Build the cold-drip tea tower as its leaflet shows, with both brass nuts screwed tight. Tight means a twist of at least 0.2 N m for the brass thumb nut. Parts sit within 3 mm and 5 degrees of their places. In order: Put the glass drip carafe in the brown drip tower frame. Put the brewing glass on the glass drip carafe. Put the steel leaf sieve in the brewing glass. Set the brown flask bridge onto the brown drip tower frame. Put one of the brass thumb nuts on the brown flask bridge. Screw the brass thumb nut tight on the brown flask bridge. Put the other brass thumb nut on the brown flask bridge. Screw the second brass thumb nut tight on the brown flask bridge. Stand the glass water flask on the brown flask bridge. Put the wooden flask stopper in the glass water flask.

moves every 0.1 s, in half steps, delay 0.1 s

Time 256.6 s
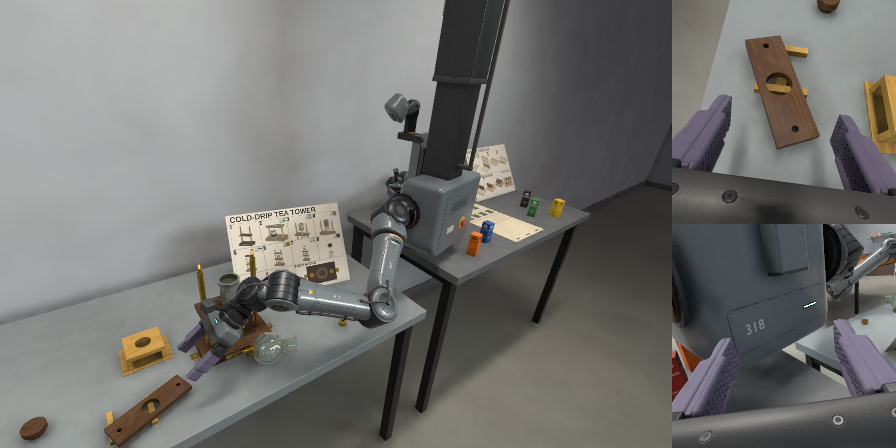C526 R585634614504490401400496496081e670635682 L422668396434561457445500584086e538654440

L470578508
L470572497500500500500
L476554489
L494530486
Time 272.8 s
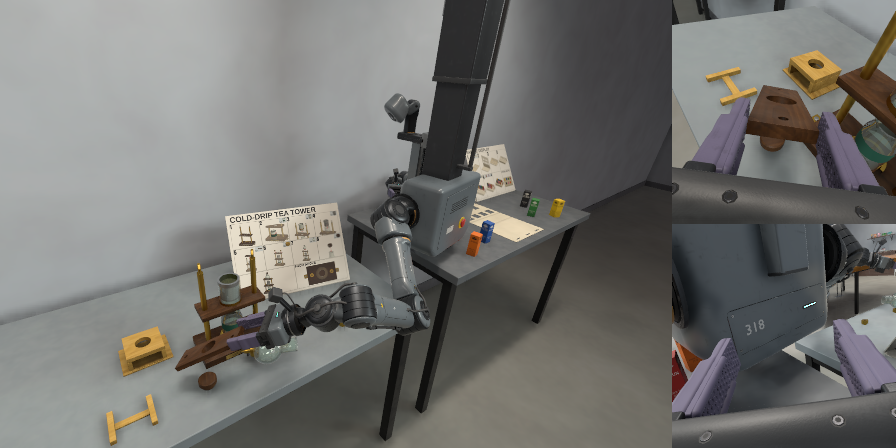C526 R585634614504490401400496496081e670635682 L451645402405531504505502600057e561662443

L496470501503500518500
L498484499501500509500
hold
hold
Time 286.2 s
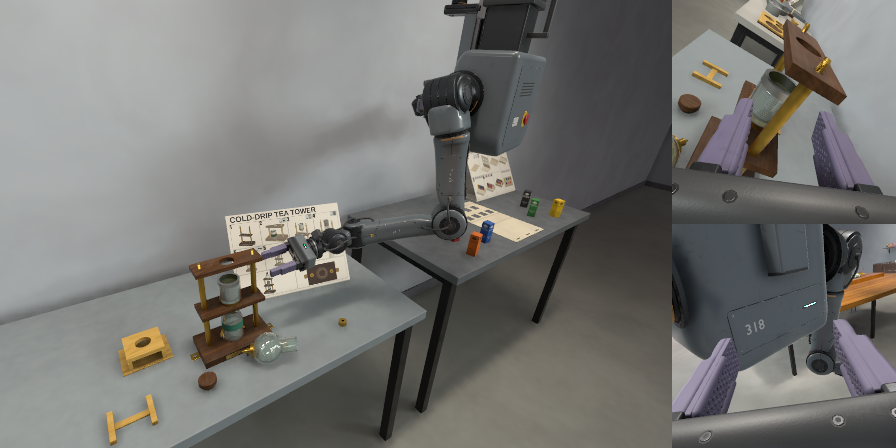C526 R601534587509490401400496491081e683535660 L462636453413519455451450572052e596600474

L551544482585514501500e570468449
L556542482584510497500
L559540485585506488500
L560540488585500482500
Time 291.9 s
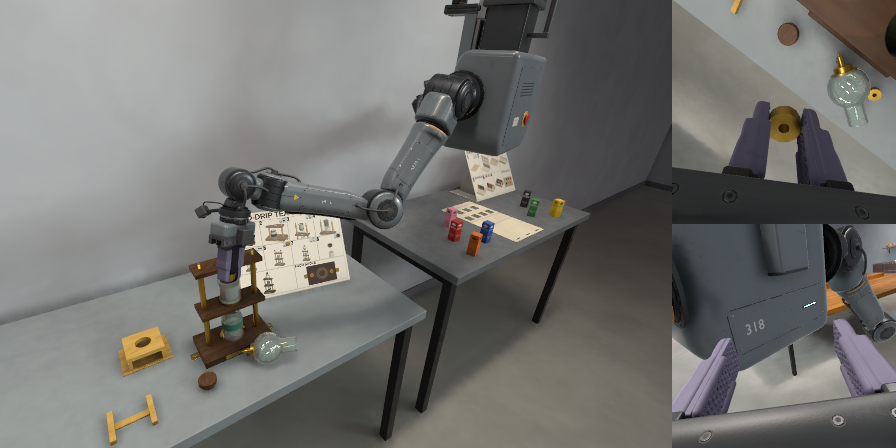C526 R601534587509490401400496491081e683535660 L444618417493596475542526587026e532584455

L434476546529416508500e415438529
L434482546526416503500e414426531
L437492543523422500500e416412531
L456510529517446500500e439426527
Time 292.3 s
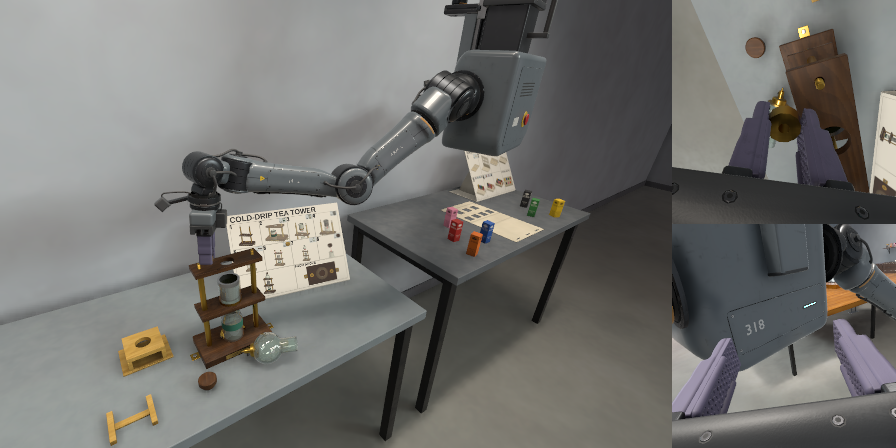C526 R601534587509490401400496491081e683535660 L427613428499600495470505595026e508564463

L480528514509472499500e466454517
L496526505503490499500
L499508502500498500500
hold
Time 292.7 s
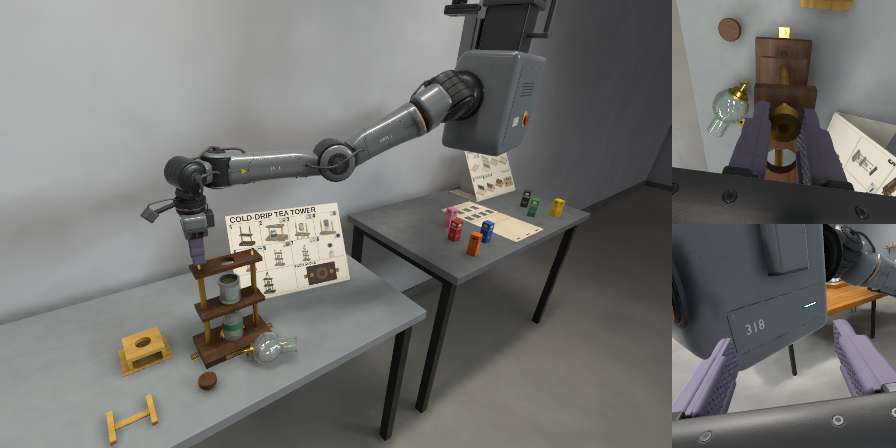C526 R601534587509490401400496491081e683535660 L423617431500600501451499587026e503558466

hold
L500504500498500499500
L500506500
L500506500498500499500e492488504
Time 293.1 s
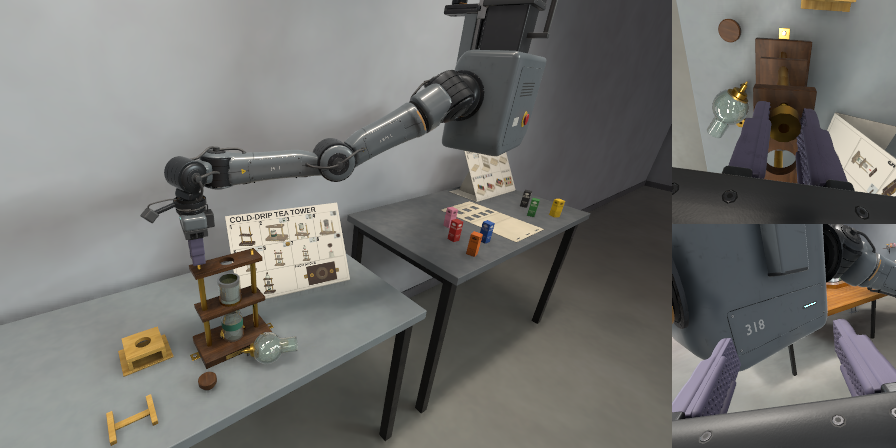C526 R601534587509490401400496491081e683535660 L423617431500600500451500587026e503558466

L500506500
L498504499
L500506500
L500508500
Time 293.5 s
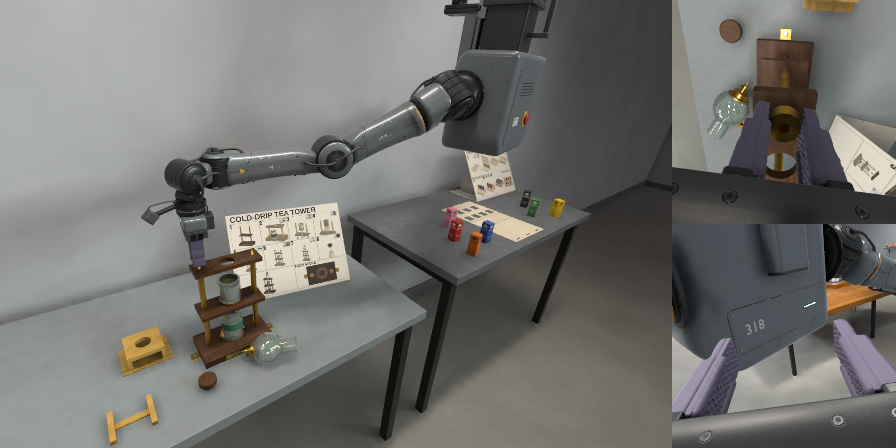C526 R601534587509490401400496491081e683535660 L423618431500600499451501587026e502556466

hold
hold
hold
L500502500
L500506500
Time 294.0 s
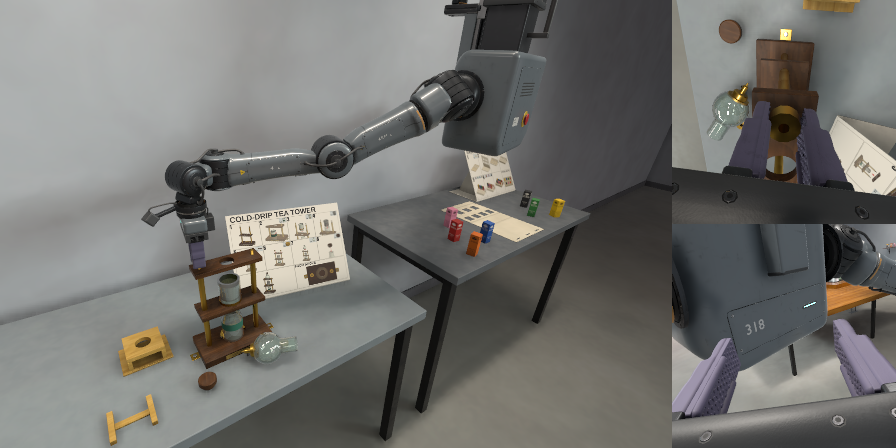C526 R601534587509490401400496491081e683535660 L423619431500600499451501587026e502556466

L500508500
L500506500501508498500
L500504500500546500500
L500504500500588500500
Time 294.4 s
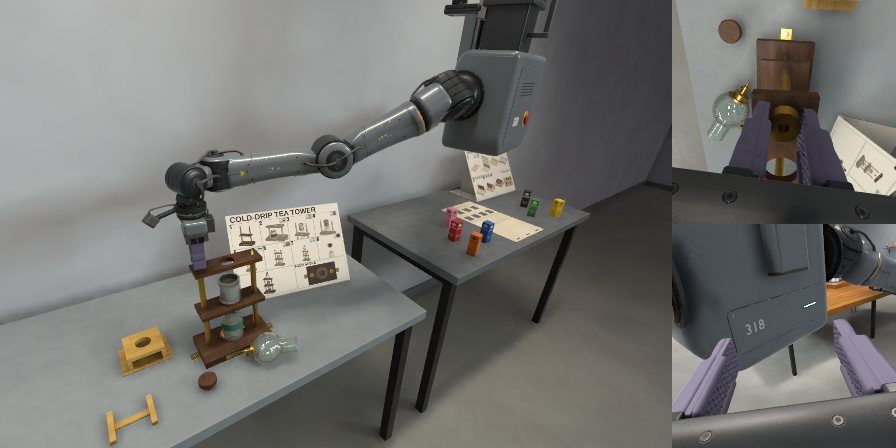C526 R601534587509490401400496491081e683535660 L423620431501600500458501591026e503557466

L500504500500604500500
L500504500500608500500
L500504500500610500500
L500504500500608500500
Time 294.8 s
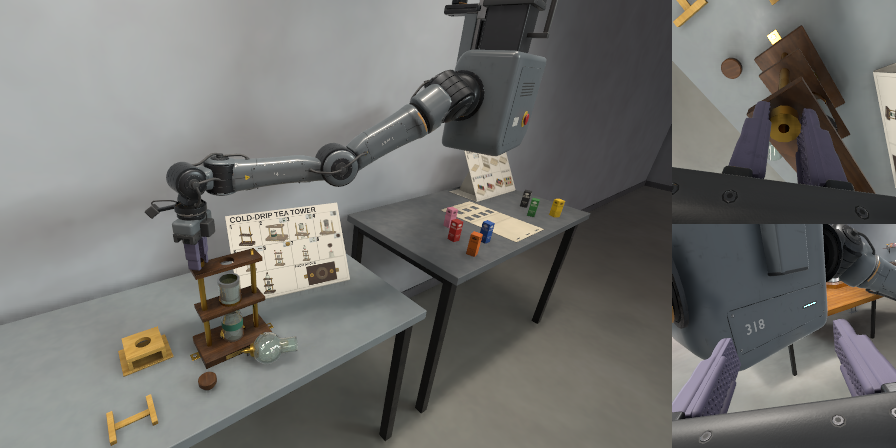C526 R601534587509490401400496491081e683535660 L423620431500600499524501597026e505562465

L500504500500608500500
L500504500500610500500
L498504499500610500500
L498504499500608500500
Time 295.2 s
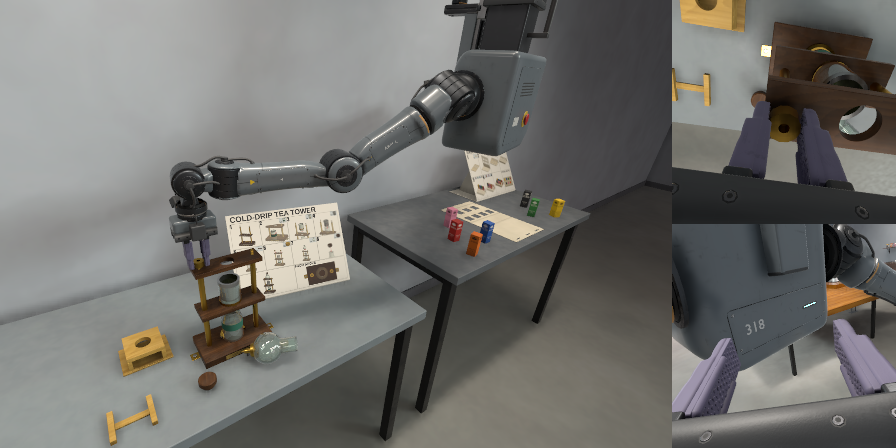C526 R601534587509490401400496491081e683535660 L423620431500600499592501538026e508565462

L498504499500608500500e501490481
L498504499500610500500
L498504499500610500500
L498504499500608500500
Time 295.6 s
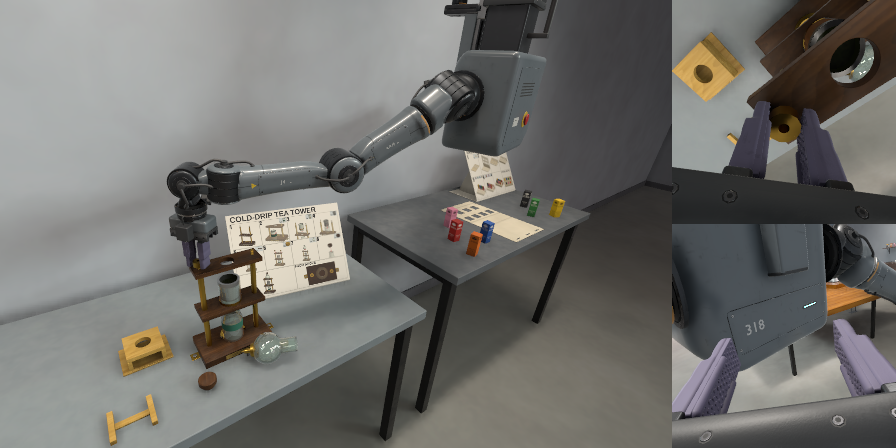C526 R601534587509490401400496491081e683535660 L423620431500600500591500458026e508561458

L498504499500608500500
L498504499500610500500
L498504499500610500500
L498504499501608503500
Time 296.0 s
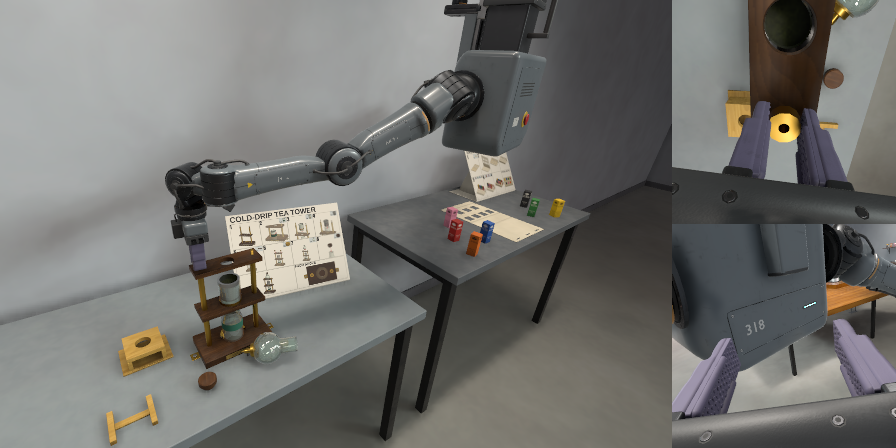C526 R601534587509490401400496491081e683535660 L423620431500600500530500405026e505554454

L497504501501608503500
L498504499500608500500
L500504500500610500500
L500502500499610502500
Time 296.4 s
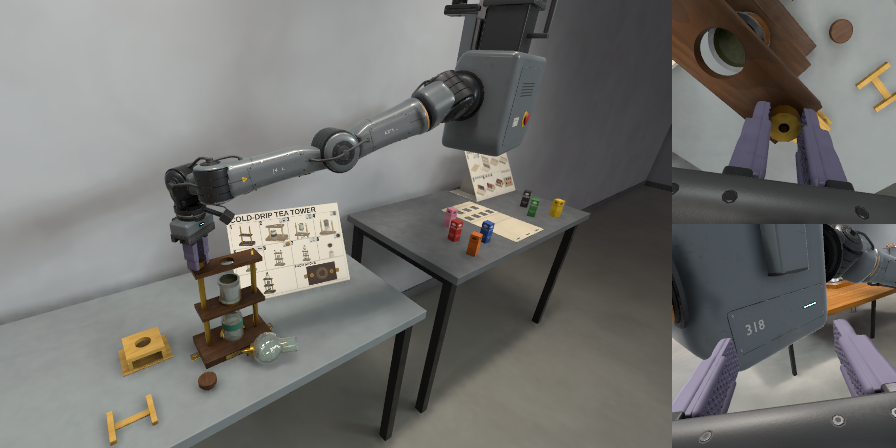C526 R601534587509490401400496491081e683535660 L423620431501600501450501413025e503546452

L500502500499608502500
L500502500500608500500
L500502500500608500500e499502502
L500502500500608500500
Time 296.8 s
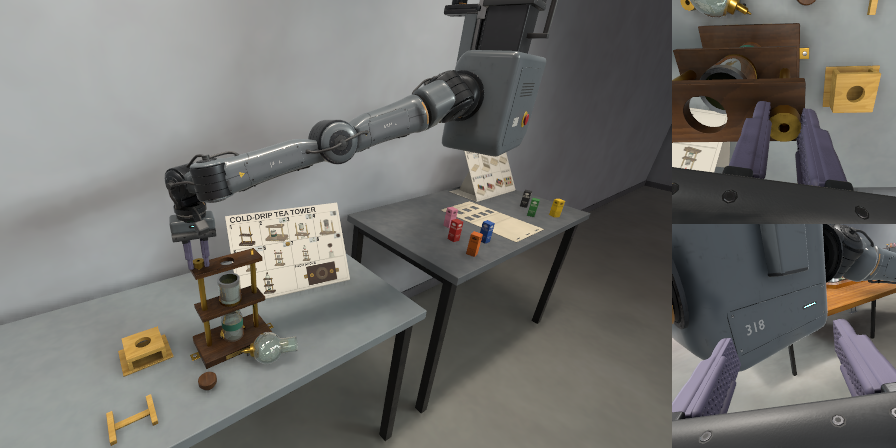C526 R601534587509490401400496491081e683535660 L423620431501600501402501479025e502544452

L498502499500608500500
L498502499500608500500e500498500
L498502499499608502500e504510499
L498502499500608500510
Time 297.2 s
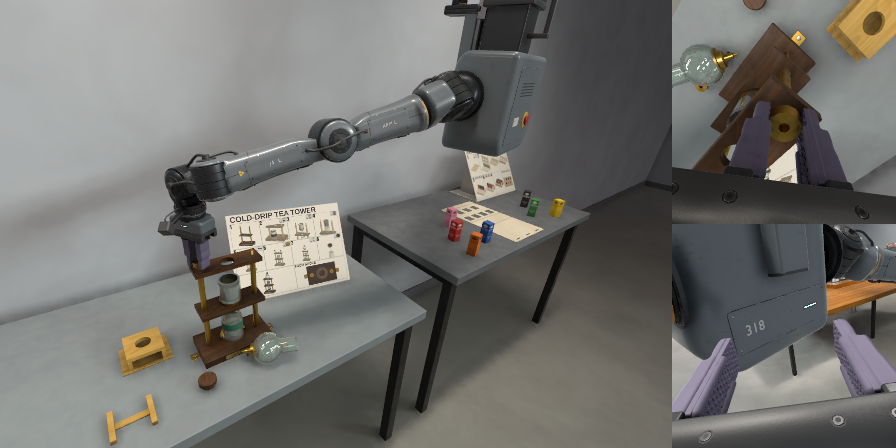C526 R601534587509490401400496491081e683535660 L423620431501600500418501558025e502544452

L498502499500608500509
L498502499500600500500
L500502500500562500500
L500502500500514500500
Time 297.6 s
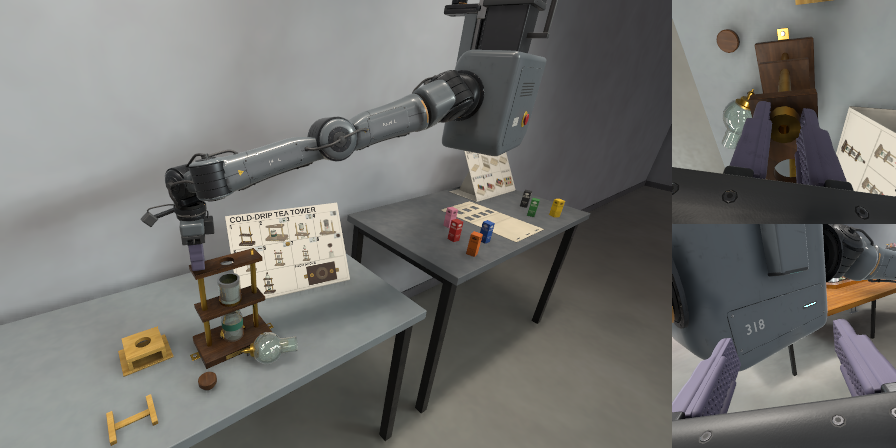C526 R601534587509490401400496491081e683535660 L423620431501600499480501598033e501542452

L501500498499456502500
L500500500499412502500e504516501
L500500500500394500500
L502500501500392500500
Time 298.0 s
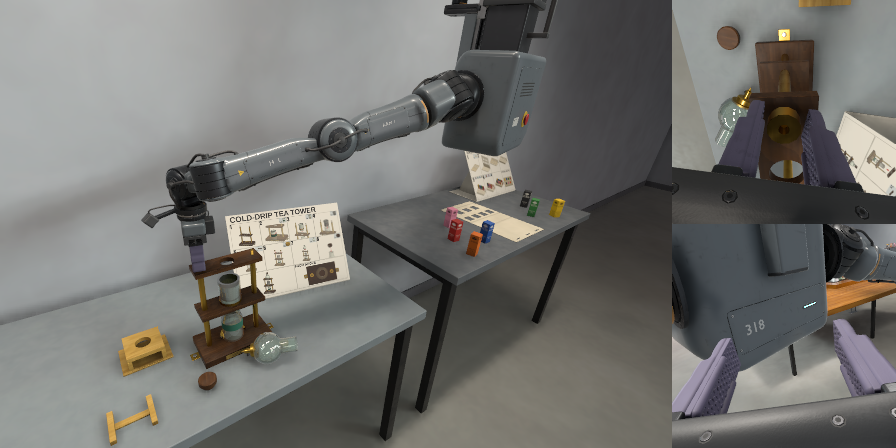C526 R601534587509490401400496491081e683535660 L423621431501600499442501582034e502544452

L500498500500392500500
L500502500500392500500e507522505
L500502500498392499500
L502500501498392499500
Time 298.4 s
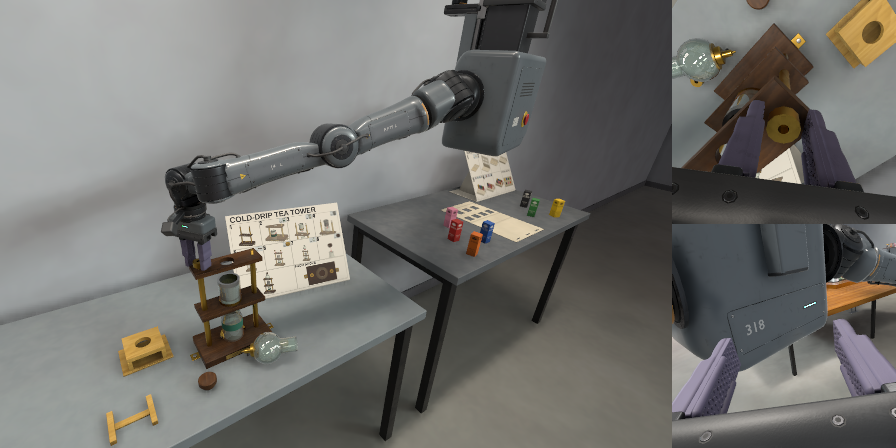C526 R601534587509490401400496491081e683535660 L423621431501600500401501512034e504548453

L499498502499392502500
L498500499499392502500
L500502500500392500500e510540519
L500500500500392500500
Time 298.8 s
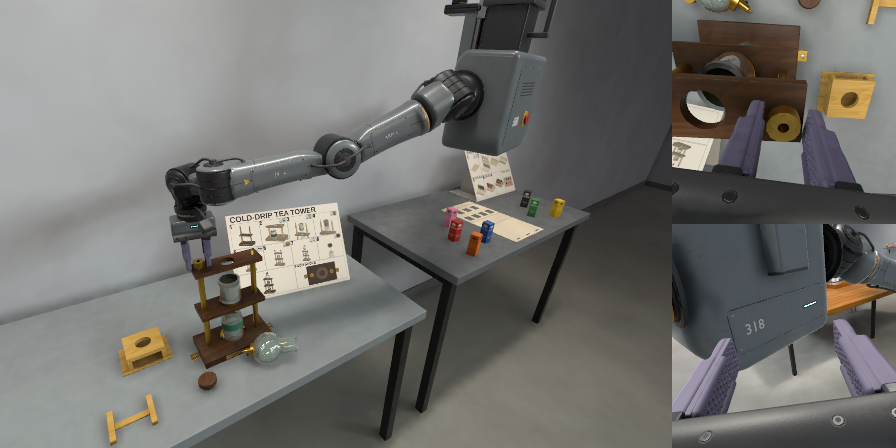C526 R601534587509490401400496491081e683535660 L423620431500600500425500434034e506556455

L500502500498392499500
L500500500498394499500
L500500500497394501500
L500500500497394501500
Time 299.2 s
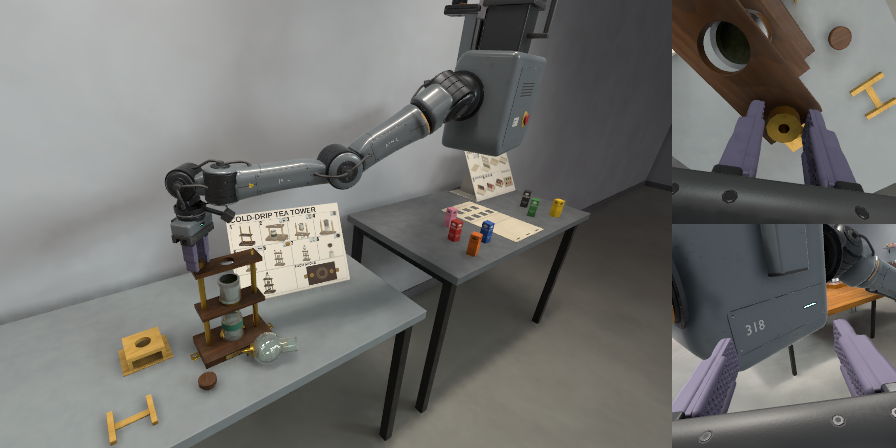C526 R601534587509490401400496491081e683535660 L423620431501600500498500400034e508562460

L500500500500394500500
L498500499499394502500
L500500500497392501500
L502500501498392499500
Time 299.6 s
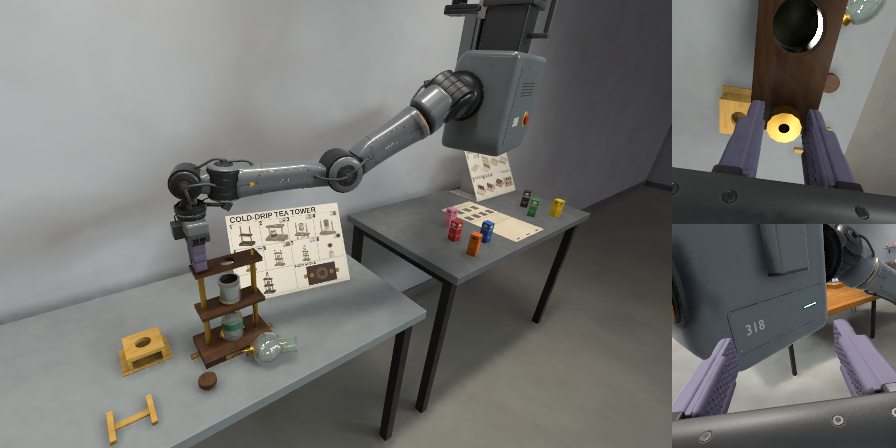C526 R601534587509490401400496491081e683535660 L423621430500600499573499431034e508564463

L499500502500394500500
L498498499499394502500
L498500499497394501500
L500500500498394499466
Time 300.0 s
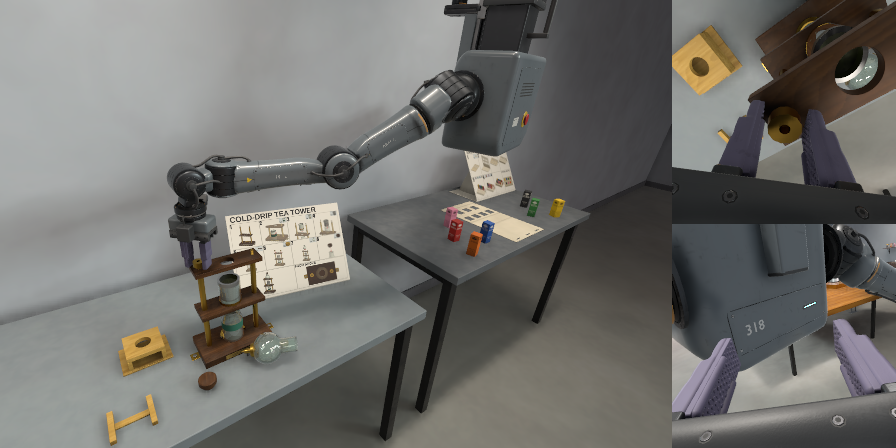C526 R601534587509490401400496491081e683535660 L423620431500600500600500508034e505561465

L500498500500392500500
L501498498500400500500
L501500498498440499500
L500500500498480499500
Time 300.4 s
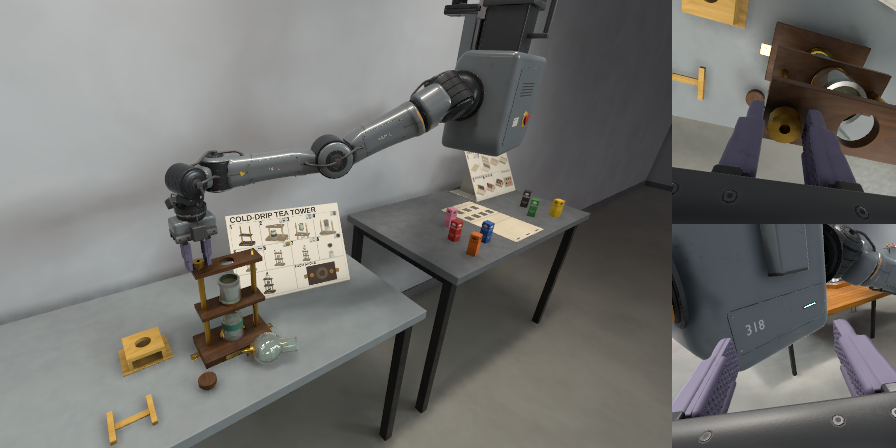C526 R601534587509490401400496491081e683535660 L423620431501600500567499574026e501554467

hold
hold
hold
hold
L498500499500546500500e516526497
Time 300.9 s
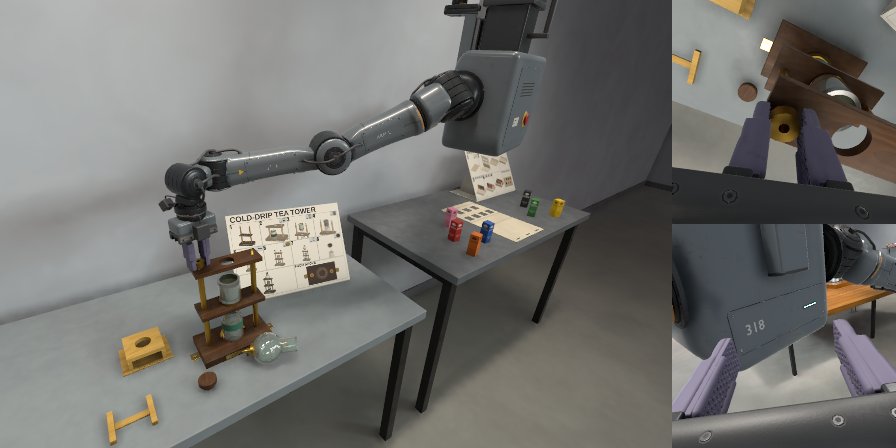C526 R601534587509490401400496491081e683535660 L423620431501600499564500577025e501554467

L498502499500592500500
L498500499499608502500
L498502499499608502500
L498502499500608500500
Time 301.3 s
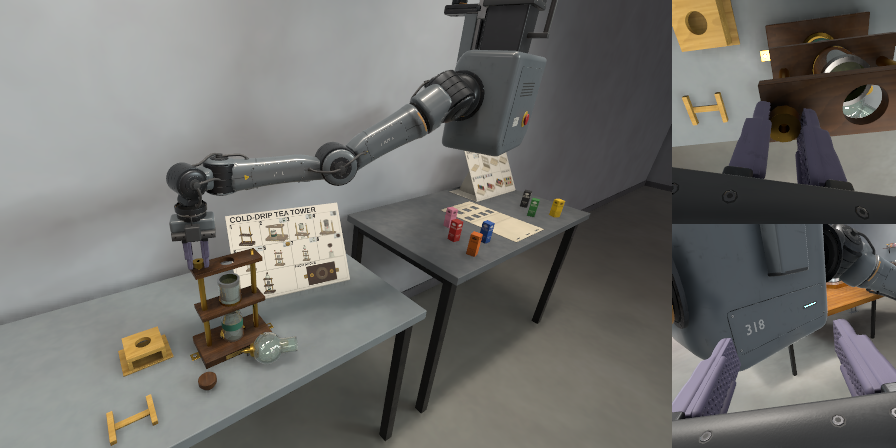C526 R601534587509490401400496491081e683535660 L423620431500600499599500512025e506562465

L496500499500608500500
L496500499500608500500
L496500499500608500500
L496502499500608500500
